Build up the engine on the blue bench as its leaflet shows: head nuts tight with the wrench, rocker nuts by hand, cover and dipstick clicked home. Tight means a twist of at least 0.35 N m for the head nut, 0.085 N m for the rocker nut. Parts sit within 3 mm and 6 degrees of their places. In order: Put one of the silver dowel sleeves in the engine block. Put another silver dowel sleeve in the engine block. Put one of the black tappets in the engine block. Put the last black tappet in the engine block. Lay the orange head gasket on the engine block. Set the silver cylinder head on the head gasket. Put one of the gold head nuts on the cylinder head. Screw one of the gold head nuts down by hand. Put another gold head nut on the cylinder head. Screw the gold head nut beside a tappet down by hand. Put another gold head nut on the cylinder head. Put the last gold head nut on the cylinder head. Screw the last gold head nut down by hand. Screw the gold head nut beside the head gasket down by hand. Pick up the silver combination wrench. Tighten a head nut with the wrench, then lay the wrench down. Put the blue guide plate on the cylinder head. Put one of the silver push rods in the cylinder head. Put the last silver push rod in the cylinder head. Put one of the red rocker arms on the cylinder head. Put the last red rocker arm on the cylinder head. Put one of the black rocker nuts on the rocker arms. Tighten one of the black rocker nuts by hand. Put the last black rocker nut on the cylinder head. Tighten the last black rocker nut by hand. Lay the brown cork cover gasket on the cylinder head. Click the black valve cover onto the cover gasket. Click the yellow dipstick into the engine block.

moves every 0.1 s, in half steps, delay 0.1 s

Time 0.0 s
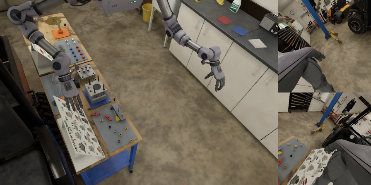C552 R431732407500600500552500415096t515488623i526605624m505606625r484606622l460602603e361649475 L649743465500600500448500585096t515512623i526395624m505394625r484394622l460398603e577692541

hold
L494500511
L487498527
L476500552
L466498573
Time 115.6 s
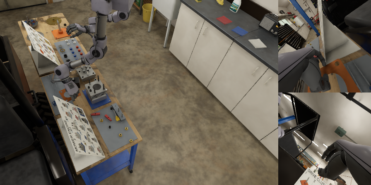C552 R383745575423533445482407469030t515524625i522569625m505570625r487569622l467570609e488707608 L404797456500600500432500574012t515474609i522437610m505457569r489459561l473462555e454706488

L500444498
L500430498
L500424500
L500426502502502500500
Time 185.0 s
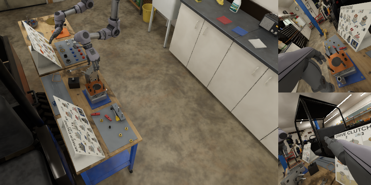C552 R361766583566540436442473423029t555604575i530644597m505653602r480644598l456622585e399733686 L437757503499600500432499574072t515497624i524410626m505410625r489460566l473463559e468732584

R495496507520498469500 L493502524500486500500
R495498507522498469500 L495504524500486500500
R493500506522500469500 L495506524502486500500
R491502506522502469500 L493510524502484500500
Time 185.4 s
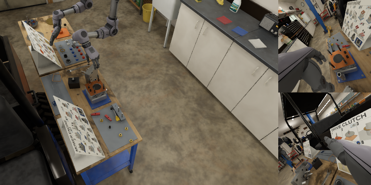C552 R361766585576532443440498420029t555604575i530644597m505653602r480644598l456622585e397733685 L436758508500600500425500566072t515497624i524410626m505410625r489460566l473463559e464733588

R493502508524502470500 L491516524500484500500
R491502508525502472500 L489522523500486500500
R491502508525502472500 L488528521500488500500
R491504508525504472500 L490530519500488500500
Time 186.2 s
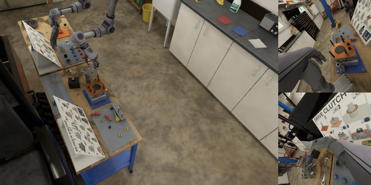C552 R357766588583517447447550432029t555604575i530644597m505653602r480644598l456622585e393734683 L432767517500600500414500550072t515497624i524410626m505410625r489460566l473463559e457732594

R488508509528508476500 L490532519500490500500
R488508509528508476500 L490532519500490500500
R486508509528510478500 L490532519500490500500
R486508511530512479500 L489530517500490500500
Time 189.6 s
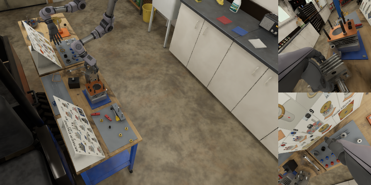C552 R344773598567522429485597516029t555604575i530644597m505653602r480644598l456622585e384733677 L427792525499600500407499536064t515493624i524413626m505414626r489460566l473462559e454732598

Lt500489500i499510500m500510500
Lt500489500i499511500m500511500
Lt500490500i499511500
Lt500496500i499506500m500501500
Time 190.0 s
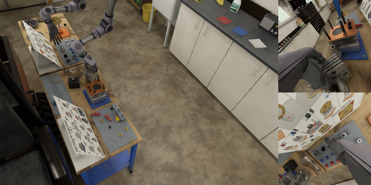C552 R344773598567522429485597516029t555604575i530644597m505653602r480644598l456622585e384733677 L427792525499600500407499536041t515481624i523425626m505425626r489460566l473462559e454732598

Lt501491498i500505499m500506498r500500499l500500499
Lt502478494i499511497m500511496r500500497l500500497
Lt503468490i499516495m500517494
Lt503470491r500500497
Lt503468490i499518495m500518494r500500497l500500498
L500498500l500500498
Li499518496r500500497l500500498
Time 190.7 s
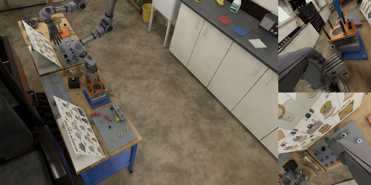C552 R344773598567522429485597516029t555604575i530644597m505653602r480644598l456622585e384733677 L427792525499600500407499536038t515479624i523426625m505426625r489459561l473462556e454732598

Ll500499498
Lr500499497l500499498
hold
Lr500499498l500499498
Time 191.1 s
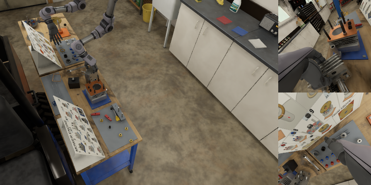C552 R344773598567522429485597516029t555604575i530644597m505653602r480644598l456622585e384733677 L427792525499600500407499536038t515479624i523427625m505426625r488459558l473461553e454732598

hold
Lr500499499
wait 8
L500492500
L498486502
L491482506
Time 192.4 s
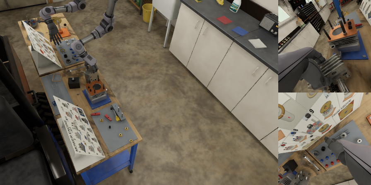C552 R344773598567522429485597516029t555604575i530644597m505653602r480644598l456622585e384733677 L427792526499600500407499536038t515480624i523427625m505427625r488458556l472460551e454732598

L486482509500498498500
L482486510500496500500t504469490i499516496m500516495r500499499l500499499
L484484510
R500500500 L489486506t503470491m500515495
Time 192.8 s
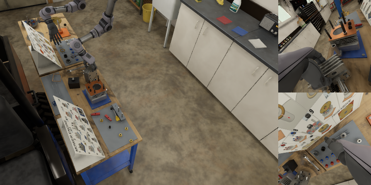C552 R344773598567522429485597516029t555604575i530644597m505653602r480644598l456622585e384733677 L425790528500600500406499535038t515480624i523427625m505427625r488457556l472460551e452731599

Lt503471491
Li499515496
hold
hold
hold
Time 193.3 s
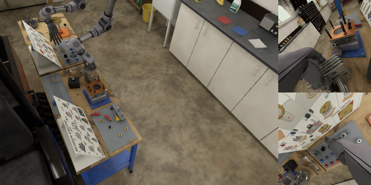C552 R344773598567522429485597516029t555604575i530644597m505653602r480644598l456622585e384733677 L424789529499600500406499535038t515480624i523427625m505427625r488457555l472459551e451731600

hold
hold
L499494496
hold
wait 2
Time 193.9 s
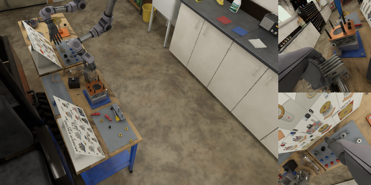C552 R344773598567522429485597516029t555604575i530644597m505653602r480644598l456622585e384733677 L424790528500600500406499535038t515480624i523427625m505427625r488457555l472459551e451731600

L501492496
L503492493 B500499499
L506494491 B499497498
L508494490500498500500 B499495498
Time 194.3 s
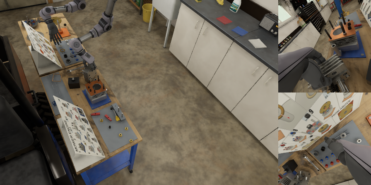C552 R344773598567522429485597516029t555604575i530644597m505653602r480644598l456622585e384733677 L424789528500600500406499535038t515480624i523427625m505427625r488457555l472459551e451731600

L512494489 B499493497
L515492483500498500500 B499491497
L518492478 B498489496
L522494477500498500500 B498488496
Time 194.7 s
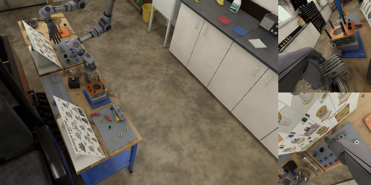C552 R342773602567522429485597516029t555604575i530644597m505653602r480644598l456622585e382733680 L424789528500600500406500534038t515480624i523427625m505427625r488457555l472459551e451731600

L522494477500498500500 B497487495
L525492472 B497486494
L527492472500498500500 B497485494
L529494471 B498485494
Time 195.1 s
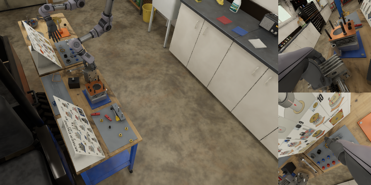C552 R338773608565522428485597517029t555604575i530644597m505653602r480644598l456622585e380733686 L424789528500600500406500535038t515480624i523427625m505427625r488457555l472459551e450732600

L528494469500496500500 B497484494
L530492467 B497483493
L530492467 B497483493
L530492469500498500500 B497483493
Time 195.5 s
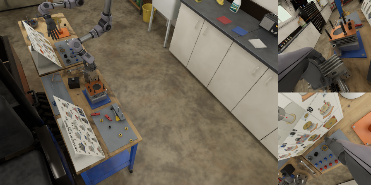C552 R334773616564522427485597517029t555604575i530644597m505653602r480644598l456622585e377733692 L424790528500600501406500535038t515480624i523427625m505427625r488457555l472459551e450732600

L530492467 B497483493
L528492467498496500500 B497483493
L524494470 B497484494
L525492472500498500500 B497486495
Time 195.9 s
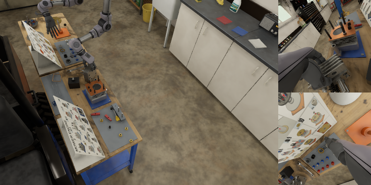C552 R329773624563522425486597517029t555604575i530644597m505653602r480644598l456622585e374733700 L424790528500600500406500534038t515480624i523427625m505427625r488457555l472459551e450732601

L527492474500498500500 B498487495
L525492474 B498488495
L518494478500498500500 B498488495
L517492482 B498490496
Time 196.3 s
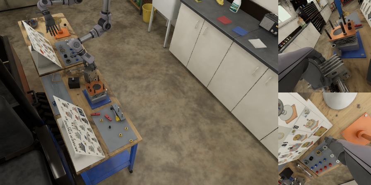C552 R326773630562522424486597517029t555604575i530644597m505653602r480644598l456622585e372733705 L424790528500600500406500535038t515480624i523427625m505427625r488457555l472459551e450732601

L515492485 B499492497
L513492485 B499494497
L508492488 B499495498
L503492493
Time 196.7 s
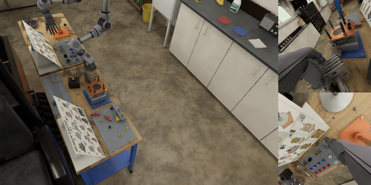C552 R324773634561522424486597517029t555604575i530644597m505653602r480644598l456622585e370733709 L424789528500600500406500535038t515480624i523427625m505427625r488457555l472459551e449731601

L502494498500498500500
hold
L501492496
hold
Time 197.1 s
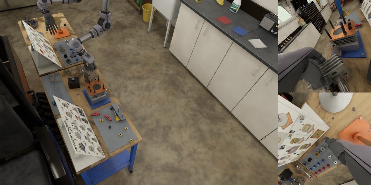C552 R324773634561522424486597517029t555604575i530644597m505653602r480644598l456622585e370733710 L424790528500600500406500534038t515480624i523427625m505427625r488457555l472459551e449731601

hold
hold
L496492501
L491492506500498500500
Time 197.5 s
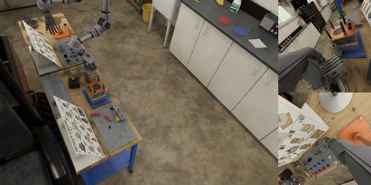C552 R324773634561522424486597517029t555604575i530644597m505653602r480644598l456622585e370733710 L424790528500600500406500534038t515480624i523427625m505427625r488457555l472459551e449731601

L484494512
L479494515500496500500
L477494515
L477492515500496500500
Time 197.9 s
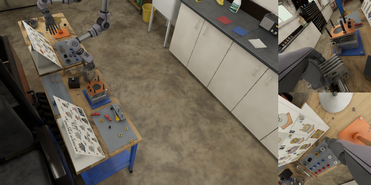C552 R324773634561522424486597517029t555604575i530644597m505653602r480644598l456622585e370733710 L421790531500600500405500532038t515480624i523427625m505427625r488457555l472459551e446731603

L474494514
L471494510500496500500
L471494506500496500500
L473492506500496502500
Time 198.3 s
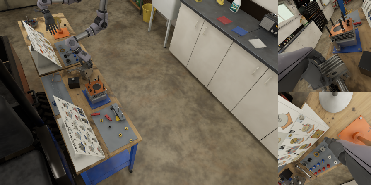C552 R324773634561522424486597517029t555604575i530644597m505653602r480644598l456622585e370733710 L415790534501600500405500530038t515480624i523427625m505427625r488457555l472459551e442731605

L473492506500496502500
L473492506500496500500
L471494506500496500500
L472492504498496500500
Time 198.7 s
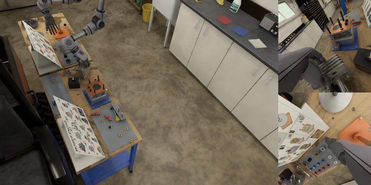C552 R324773634561522424486597517029t555604575i530644597m505653602r480644598l456622585e370733710 L410790535500600500404500527038t515480624i523427625m505427625r488457555l472459551e436730605

L473494506498496500500
L473494506500496500500
L478498503500496500500
L486502501
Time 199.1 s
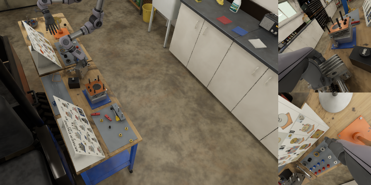C552 R324773634561522424486597517029t555604575i530644597m505653602r480644598l456622585e370733710 L404790537500600500403500525038t515480624i523427625m505427625r488457555l472459551e431729605

L492504502
L496504501
hold
hold
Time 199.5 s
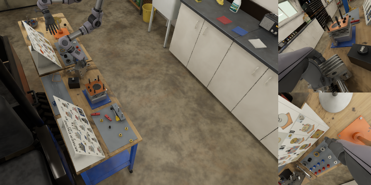C552 R324773634561522424486597517029t555604575i530644597m505653602r480644598l456622585e370733710 L403792537500600500403500524038t515480624i523427625m505427625r488457555l472459551e429729605

hold
L505494497501500506500
L513492493503500512500
L521492491504500518500
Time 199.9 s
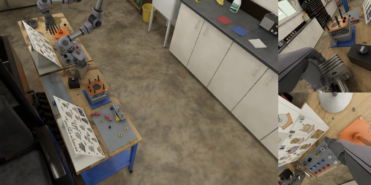C552 R324773634561522424486597517029t555604575i530644597m505653602r480644598l456622585e370733710 L403792537498600500403498524038t515480624i523427625m505427625r488457555l472459551e430729605

L525492491505500523500
L529492492507500525500
L531494491508500527500
L527496492506500527500
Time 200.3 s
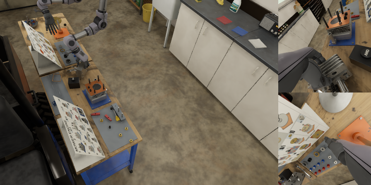C552 R324773634561522424486597517029t555604575i530644597m505653602r480644598l456622585e370733710 L408791536482598504405481523038t515480624i523427625m505427625r488457555l472459551e440731604

L527498492506500527500
L527500492506500527500
L529500492508500527500
L529502492508500527500
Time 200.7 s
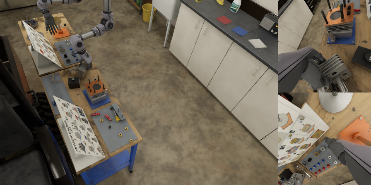C552 R324773634561522424486597517029t555604575i530644597m505653602r480644598l456622585e370733710 L413792535464593508410463522038t515480624i523427625m505427625r488457555l472459551e455731602

L527504492506500527500
L527508492506500527500t503470491i499515497
L527510494506500527500
L525512495508500527500
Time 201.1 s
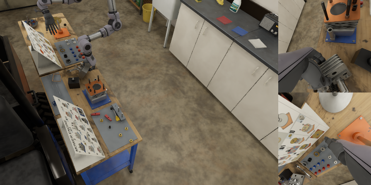C552 R324773634561522424486597517029t555604575i530644597m505653602r480644598l456622585e370733710 L418793533447584512418446520038t515480624i523427625m505427625r488457555l472459551e470728598

L523514495508500527500
L523514495505500525500
L522516495506500527500
L520518496506500527500
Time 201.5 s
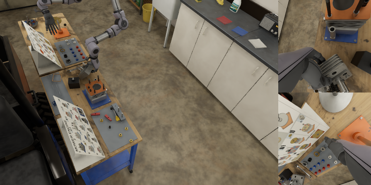C552 R324773634561522424486598517029t555604575i530644597m505653602r480644598l456622585e370733710 L422795532433572515430431518038t515480624i523427625m505427625r488457555l472459551e484722594

L520520496508500527500
L520520498507500525500
L518518496505500525500
L518520496505500525500
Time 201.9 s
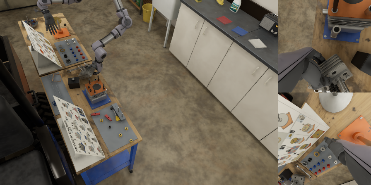C552 R324773634561522424486597517029t555604575i530644597m505653602r480644598l456622585e370733710 L426799531420557519445418514038t515479624i523426626m505426625r488457555l472459551e492717590

L518520496505500525500
L518522496505500525500
L515522495505500525500
L513520495505500523500i499517496m500517494
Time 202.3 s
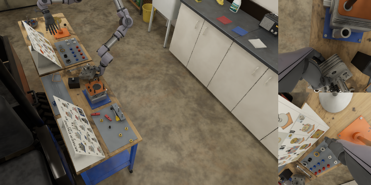C552 R324773634561522424486597517029t555604575i530644597m505653602r480644598l456622585e370733710 L429803531411540520461408510038t515479624i523426626m505426626r488457555l472459551e493714587

L509518496504500520500
L508512498503500514500
L506508499502500508500
L502504500501502504500
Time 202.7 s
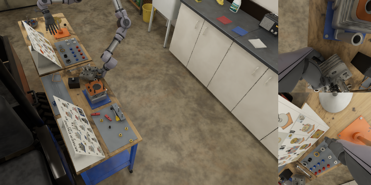C552 R324773634561522424486597517029t555604575i530644597m505653602r480644598l456622585e370733710 L431806530406527521474404507038t515479624i523426626m505426626r488457555l472459551e489715584

hold
L500500500500500500500
hold
hold
L500502500t502477494i499513497m500513496
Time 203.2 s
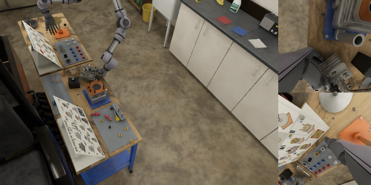C552 R324773634561522424486597517029t555604575i530644597m505653602r480644598l456622585e370733710 L431806530406527522474404507038t515479624i523426626m505426626r488457555l472459551e488715584

Lt500492499i500504500m500504499
Lt500501500i500499500m500499500
hold
Lt500501500
Li500500499m500499499
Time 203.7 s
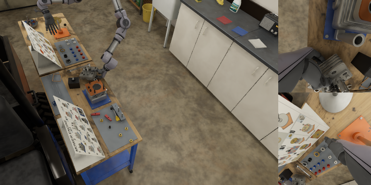C552 R324773634561522424486597517029t555604575i530644597m505653602r480644598l456622585e370733710 L431806530406527521474404507041t515481624i523424626m505425627r488457555l472459551e488715584

Lt500502500i500499500m500497499
L500498500t500506500i501495500m500493499r500501502l500501502
Lt500502500i500498500m500496498r500502504l500502503
L504496499t500504500i500496500m500494498r500501505l500501504
L506494499t500501500r500501505l500501505
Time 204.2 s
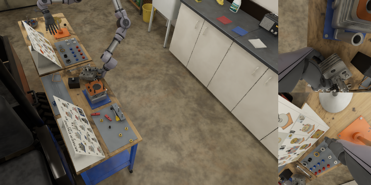C552 R324773634561522424486597517029t555604575i530644597m505653602r480644598l456622585e370733710 L430806530406527521474404507050t515485624i524419626m505421626r488458558l472461553e489715584

L508492498t500505500i500495499m500493497r500501505l500501505
L508492498t501503500i500498499r500501504
L508492498t501505500i500497499m500494498r500501504l500501502
L508492498l500501501
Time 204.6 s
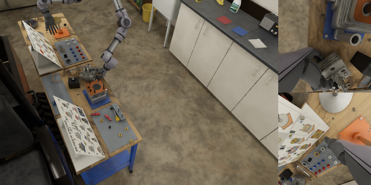C552 R324773634561522424486597517029t555604575i530644597m505653602r480644598l456622585e370733710 L431804530406526522475404507061t515489624i524412625m505413624r489459564l473462558e490714584

L510492498t500506500i500497500m500494499
L512492497t500508500i500495500m500492499l500500501
L514494497t500510500i501493501m500490500
L515498495t500510500i501492500m500489500
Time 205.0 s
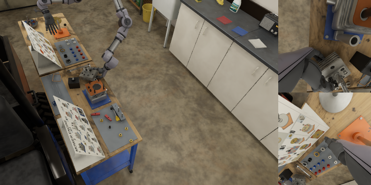C552 R324773634561522424486597517029t555604575i530644597m505653602r480644598l456622585e370733710 L432803530406526522475403507077t515496624i525404624m505404624r489460566l473463559e492713583

L517500494t500507500i501494500m500490500
L518502496i500497500
L520502496i500503501
L522502497i499505501
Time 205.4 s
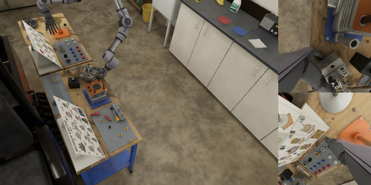C552 R324773634561522424486597517029t555604575i530644597m505653602r480644598l456622585e370733710 L434802529406525522475403507091t515505624i526396625m505400626r489460566l473462560e493712583

L522502497
L518504498i500503500
L514504499
L514502497
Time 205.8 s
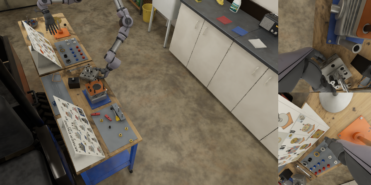C552 R324773634561522424486597517029t555604575i530644597m505653602r480644598l456622585e370733710 L437802529406526522475403507088t515505624i525402625m505401625r489460566l473462560e494711582

L516500499m500493498
L514498499
hold
Lm500495499
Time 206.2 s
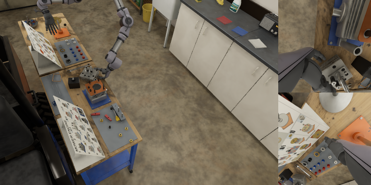C552 R324773634561522424486597517029t555604575i530644597m505653602r480644598l456622585e370733710 L440802528406526521475403507089t515505624i525402625m505399625r489460566l473462560e494710581

Lm500496500
Lm500497500
L502500502
L502490502m500498500
L504478499m500499500
L503462497500500502500m500503500
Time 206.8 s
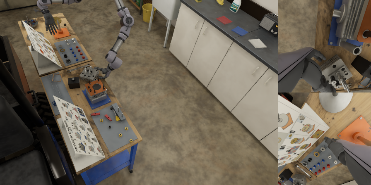C552 R324773634561522424486597517029t555604575i530644597m505653602r480644598l456622585e370733710 L440801528406526522475404507090t515505624i525402625m505396625r489460566l473462560e495709581

L499450496m500505500
L493446495503502505500
L486444493504504507500
L482444492504504509500
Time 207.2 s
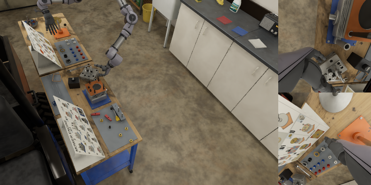C552 R324773634561522424486597517029t555604575i530644597m505653602r480644598l456622585e370733710 L439791527405524522477403506088t515505624i525402625m505401625r489460566l473462560e502702579

L484448491504504509500
L486460493502502508500
L491474494501502506500
L498488498
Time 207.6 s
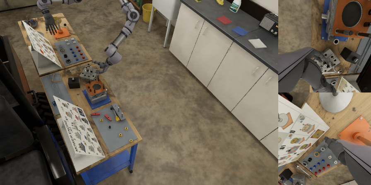C552 R324773634561522424486598517029t555604575i530644597m505653602r480644598l456622585e370733710 L436781526405519524482402505088t515505624i525402625m505401625r489460566l473462560e506695575

hold
hold
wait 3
L500500502
hold
